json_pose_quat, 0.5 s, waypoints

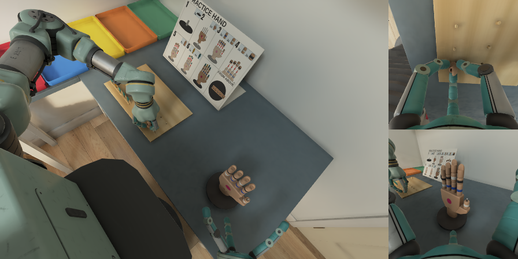R 357 -145 164, 76 64 0, 56 -66 -50, 142, tips 0 -109 127, 96 55 129, -96 55 129. L 355 291 27, 0 0 -100, 83 56 0, 17, tips 0 16 146, 14 -8 146, -15 -9 146. Base. Camera 199 -54 690, 38 29 -88, 75 -65 11
{"right": {"position": [0.357, -0.145, 0.164], "rotation": [0.406, -0.705, -0.063, -0.579], "gripper": 0.142, "thumb": [0.000, -0.109, 0.127], "index": [0.096, 0.055, 0.129], "middle": [-0.096, 0.055, 0.129]}, "left": {"position": [0.355, 0.291, 0.027], "rotation": [0.002, -0.468, -0.884, 0.001], "gripper": 0.017, "thumb": [0.000, 0.016, 0.146], "index": [0.014, -0.008, 0.146], "middle": [-0.015, -0.009, 0.146]}, "base": [0.000, 0.000, 0.000]}

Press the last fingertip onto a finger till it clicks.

{"right": {"position": [0.356, -0.145, 0.164], "index": [0.095, 0.055, 0.129], "middle": [-0.095, 0.055, 0.129]}, "left": {"gripper": 0.000, "thumb": [0.000, 0.001, 0.139], "index": [-0.005, 0.003, 0.135], "middle": [0.003, 0.002, 0.136]}}
